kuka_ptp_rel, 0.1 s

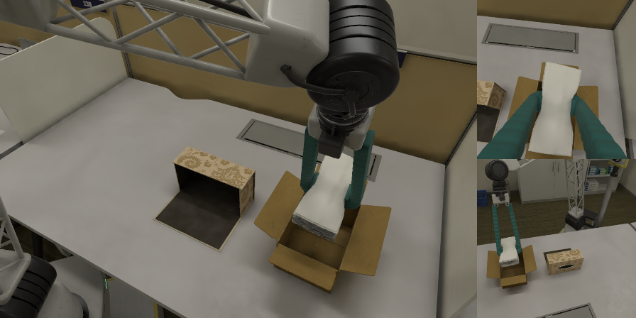R joints 19 10 95 23 65 -71, 818 -108 227, 29 28 -91, 69 -72 0, 67. Torso joints 130. Camera 493 -491 747, 21 70 -68, 95 -30 -2

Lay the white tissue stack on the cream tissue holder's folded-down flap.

PTP_REL {A1 -0.26, A2 -0.80, A3 1.03, A4 -0.19, A5 -0.90, A6 1.59}
GRIP(61.5)
